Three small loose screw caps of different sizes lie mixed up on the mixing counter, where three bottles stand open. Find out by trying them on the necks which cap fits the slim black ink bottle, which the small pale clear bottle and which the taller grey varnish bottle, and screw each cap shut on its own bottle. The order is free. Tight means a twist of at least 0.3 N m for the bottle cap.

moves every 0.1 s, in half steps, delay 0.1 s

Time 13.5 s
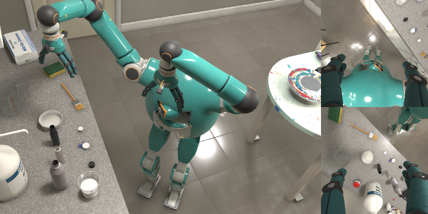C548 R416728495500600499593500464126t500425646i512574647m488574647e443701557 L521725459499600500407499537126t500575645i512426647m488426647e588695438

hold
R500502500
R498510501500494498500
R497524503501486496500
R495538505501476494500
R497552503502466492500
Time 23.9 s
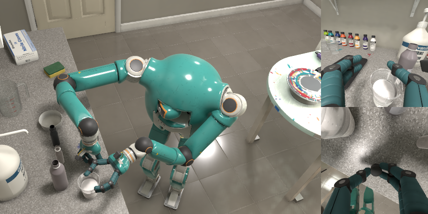C548 R453802436499600501410499543017t500484645i512519646m488518646e418758500 L463777398423515437437500577058t500538646i512463647m488463647e557820459

R500386500500434500500t500512495m500491497e511414499 L495502511500502500500e508500492
R498388500500434500500i500489497e515406504 L489506526500506500500e514502485
R488398505502434500500t500514494i500488496m500489496e514420512 L480514546500510500500e509508498
R476414514502432500500e507440520 L470518569500512500500e501512519
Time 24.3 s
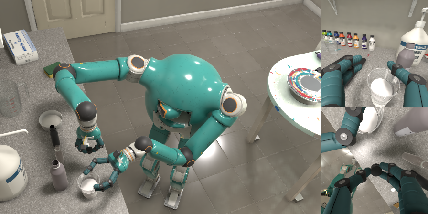C548 R453776436499600500400499493016t500485645i512519646m488518646e421737500 L461778402422515439439500579058t500538646i512463647m488463647e559820458

R449446528500430500500e492468539 L463520581500516500500e497512526
R427472541500428500500e479492557 L461520587500516500500e504506509
R413492548500428500500e475508564 L461524587500516500500e505506505
R407498548500430500500e478506569 L462522585500518500500
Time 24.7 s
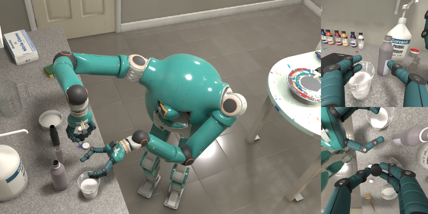C548 R441766443500600500417500444016t500485645i512519646m488518646e418733511 L453783420416515448448500585058t500538646i512463647m488463647e559822461

R407504550500436498500e481510567 L461524587500518500500
R408508551500444498500e486510564 L461522587500518500500e497500505
R411516549500462500500 L461522587500518500500e496494499
R419522543501480502500 L462524583500518500500e491498512
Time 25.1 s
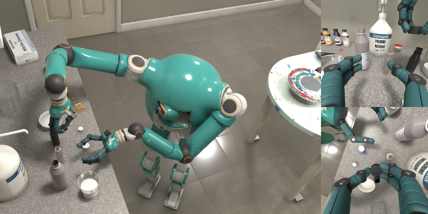C548 R424766453501600499446500416016t500485645i512519646m488518646e415735522 L446787436410515458457500591058t500538646i512463647m488463647e559823464

R440520534501492502500 L461522587502518500500e487494509
R461514523 L460522585500516500500e486488498
R481506510 L460520576500516500500e481484495
L457522563500514498500e478480490
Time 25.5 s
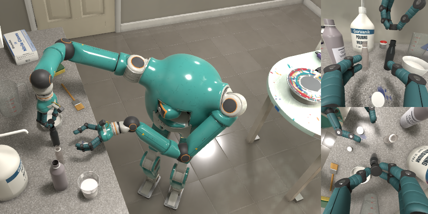C548 R410770461501600499454500411016t500485645i512519646m488518646e414735531 L437792455406514469469500595058t500538646i512463647m488463647e556822465

L453516539500510500500e471472491
L450512516500506500500e469468490
L460508502e474470487
R500502500 L472506497e483476487
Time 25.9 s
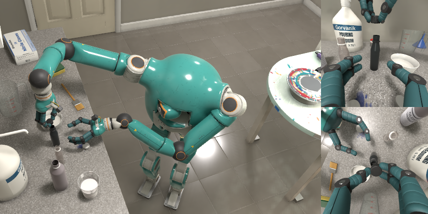C548 R410771461500600500454500411016t500485645i512519646m488518646e414736531 L426796464404515476476500597058t500538646i512463647m488463647e549815463

L486502497e492486492
hold
L500500498
hold
